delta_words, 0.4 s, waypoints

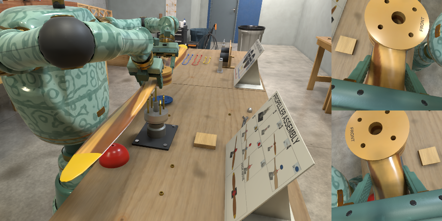R -53 294 816, 14 81 56, 97 0 -24, 63. L -12 293 980, -12 82 -56, -97 1 23, 63. Base. Camera 1433, 0 44 90, 100 0 0

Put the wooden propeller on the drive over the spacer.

R left 7 down 62 away 2 ccw 1 tipright 1 close 10 L left 8 down 62 away 3 tipleft 1 close 10 B500500500
